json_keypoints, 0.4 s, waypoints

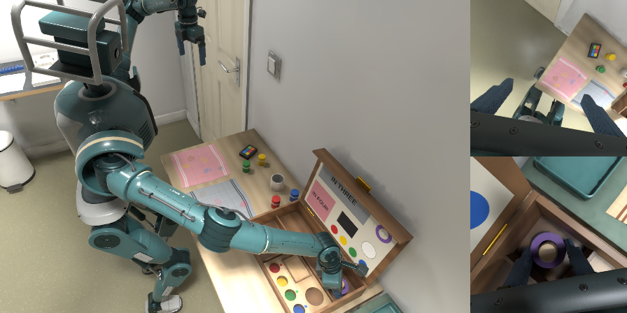R 605 -538 25, 33 -20 -92, -51 -86 0, 52. L 342 269 412, 1 0 -100, 50 -87 0, 110. Base. Camera 193 -824 944, 20 69 -70, 96 -28 0
{"right": {"points": [565.1, -514.4, 136.1, 623.5, -507.6, 25.5, 586.7, -569.1, 25.5]}, "left": {"points": [340.9, 268.8, 531.8, 374.0, 212.3, 412.1, 309.3, 325.0, 411.5]}, "base": [0.0, 0.0, 0.000]}

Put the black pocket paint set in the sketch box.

{"right": {"points": [564.6, -514.2, 139.9, 626.1, -502.3, 29.4, 583.3, -573.9, 29.3]}, "left": {"points": [340.9, 268.8, 531.7, 374.0, 212.3, 412.0, 309.3, 325.0, 411.4]}}
